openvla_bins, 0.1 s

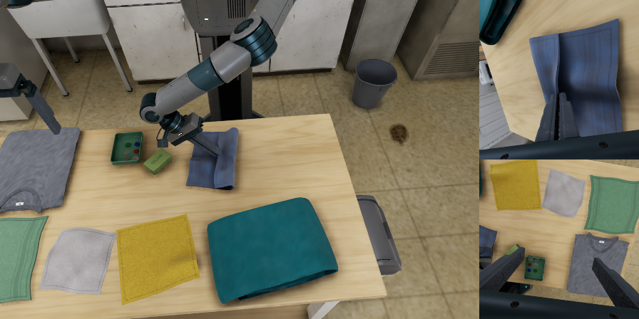R -488 -68 737, 2 57 82, -100 7 -2, 128. L -78 -26 1088, 66 47 59, -75 33 58, 4. Camera 917, -2 -58 -82

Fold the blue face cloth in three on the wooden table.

128 128 128 128 128 128 255 130 129 130 128 128 128 11
